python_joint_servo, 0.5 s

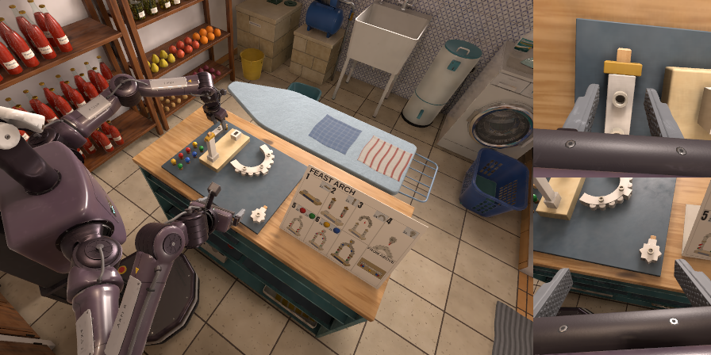R joints 60 105 -22 138 -61 25 -67, 412 -253 282, 58 41 -71, 57 -82 0, 110. L joints 101 22 -115 45 -73 14 -47, 693 277 60, 20 7 -98, 31 -95 0, 48. Torso joints 689. Base. Camera 253 -610 968, 39 44 -81, 80 -60 6
right.servo_j([1.047, 1.827, -0.377, 2.406, -1.070, 0.444, -1.173])
right.gripper.move(0.110)
left.servo_j([1.765, 0.381, -2.006, 0.784, -1.273, 0.237, -0.813])
left.gripper.move(0.048)
torso.move(0.689)
base.move(0.000, 0.000, 0.000)

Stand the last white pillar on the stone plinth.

right.servo_j([1.046, 1.826, -0.377, 2.405, -1.071, 0.443, -1.174])
left.servo_j([1.732, 0.373, -2.009, 0.758, -1.250, 0.242, -0.822])
